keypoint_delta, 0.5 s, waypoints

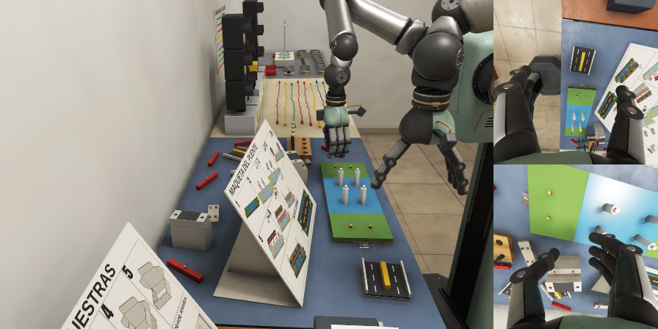R 256 516 1194, 0 100 0, 21 0 -98, 46, tips 0 -35 145, 23 29 147, 0 29 146, -23 29 147. L 311 371 689, 0 100 0, -100 0 6, 126, tips 0 76 145, 23 -74 147, 0 -74 147, -23 -74 147. Base. Camera 636, -1 43 90, 100 3 0

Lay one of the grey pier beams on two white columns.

R454512630503500495497500504t500505500i500500500m500500500r500500500 L500500501 B500500500
